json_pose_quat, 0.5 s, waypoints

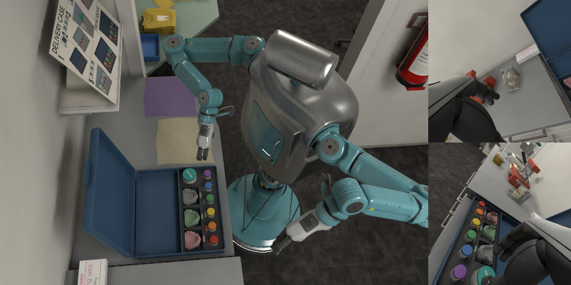R 340 -64 186, 0 0 -100, 69 72 0, 36, tips 16 21 124, 21 72 125, 4 72 125. L 329 415 419, 0 0 -100, -100 0 0, 96, tips 15 12 123, 21 -106 124, 4 -106 125. Base. Camera 724 604 1454, -29 -46 -84, -88 48 4
{"right": {"position": [0.340, -0.064, 0.186], "rotation": [0.001, 0.372, 0.928, -0.002], "gripper": 0.036, "thumb": [0.016, 0.021, 0.124], "index": [0.021, 0.072, 0.125], "middle": [0.004, 0.072, 0.125]}, "left": {"position": [0.329, 0.415, 0.419], "rotation": [0.000, 0.707, -0.707, 0.000], "gripper": 0.096, "thumb": [0.015, 0.012, 0.123], "index": [0.021, -0.106, 0.124], "middle": [0.004, -0.106, 0.125]}, "base": [0.000, 0.000, 0.000]}

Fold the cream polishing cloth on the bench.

{"right": {"position": [0.341, -0.063, 0.186]}, "base": [-0.049, -0.014, -0.146]}
